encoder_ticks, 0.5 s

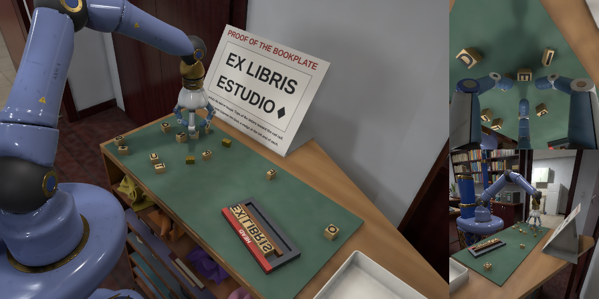R joints -46 41 -43 94 32 58 64, 535 143 50, -1 0 -100, 34 -94 0, 40, tips 0 -28 133, 24 14 132, -24 14 132. Torso joints 452. Base. Camera 55 -555 642, 51 59 -62, 77 -64 4
1522,2518,1563,3113,2408,2711,2772,40,0,-28,133,24,14,132,-24,14,132,452,0,0,2048

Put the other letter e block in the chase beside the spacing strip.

1530,2527,1573,3118,2417,2694,2762,40,0,-28,133,25,14,132,-24,14,132,452,0,0,2048
